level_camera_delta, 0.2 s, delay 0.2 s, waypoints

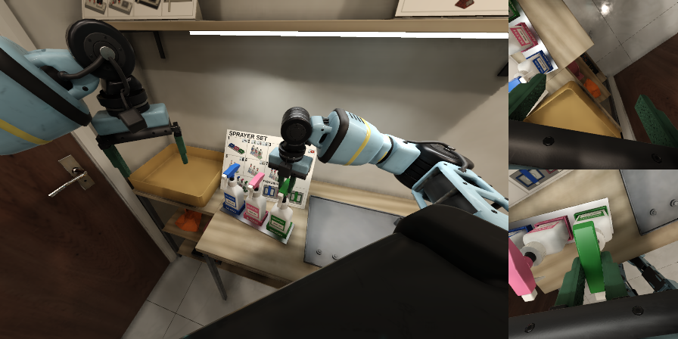R 99 388 374, 0 100 0, 87 0 -50, 21. L -220 235 298, 0 100 0, -93 0 -37, 110. Base. Camera 640, 0 65 76, 100 0 0

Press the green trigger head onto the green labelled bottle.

R500509500500500500479 L500500500500500500500 B500500500
